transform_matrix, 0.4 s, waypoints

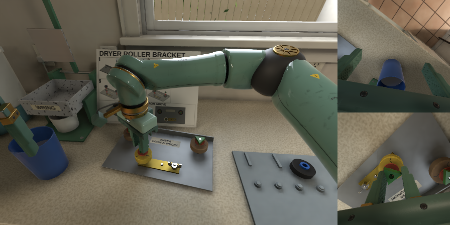R 495 -45 986, 0 0 -100, 87 49 0, 27. L 417 201 1125, 0 0 -100, 0 100 0, 110. Base. Head -18 36. Camera 173 -27 1331, 77 -25 -59, -31 -95 0
right matrix: -0.486 0.874 -0.004 0.495 0.874 0.486 -0.001 -0.045 0.001 -0.004 -1.000 0.986; gripper: 0.027
left matrix: -1.000 -0.001 0.000 0.417 -0.001 1.000 -0.001 0.201 0.000 -0.001 -1.000 1.125; gripper: 0.110
base: 0.000 0.000 0.000
head: -0.315 0.629

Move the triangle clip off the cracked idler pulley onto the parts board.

right matrix: -0.486 0.874 -0.004 0.495 0.874 0.486 -0.002 -0.046 0.000 -0.004 -1.000 0.995; gripper: 0.000
left matrix: -1.000 -0.001 0.000 0.417 -0.001 1.000 0.000 0.201 0.000 0.000 -1.000 1.125
